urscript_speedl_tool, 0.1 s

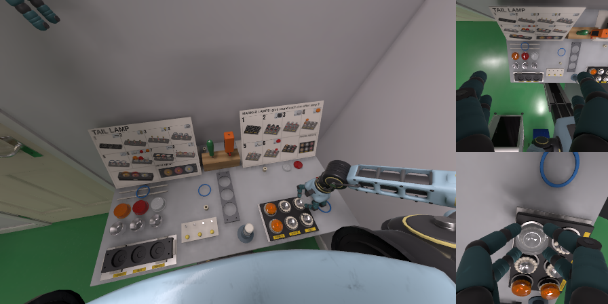R 334 635 218, 1 100 1, 36 0 -93, 27, tips 19 -21 131, 19 22 131, -19 22 131, -19 -23 131. L -360 69 304, 0 100 0, 98 0 18, 112, tips 19 66 131, 19 -66 131, -19 -66 131, -19 66 131. Base. Head -10 54. Camera 716, 0 81 59, 100 0 0

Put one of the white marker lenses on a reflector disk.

speedl(in_tool([-0.181, 0.124, 0.011, 0.00, -0.03, 0.38]), a=5) # right
rq_move(228) # right
set_thumb([0.000, 0.000, 0.000]) # right
set_index([0.000, 0.000, 0.000]) # right
set_middle([0.000, 0.000, 0.000]) # right
set_ring([0.000, 0.000, 0.000]) # right
speedl(in_tool([0.004, 0.000, 0.002, 0.00, 0.00, 0.00]), a=5) # left
rq_move(0) # left
set_thumb([0.000, 0.000, 0.000]) # left
set_index([0.000, 0.000, 0.000]) # left
set_middle([0.000, 0.000, 0.000]) # left
set_ring([0.000, 0.000, 0.000]) # left
set_base([0.000, 0.000, 0.00])
set_head([0.00, 0.00])
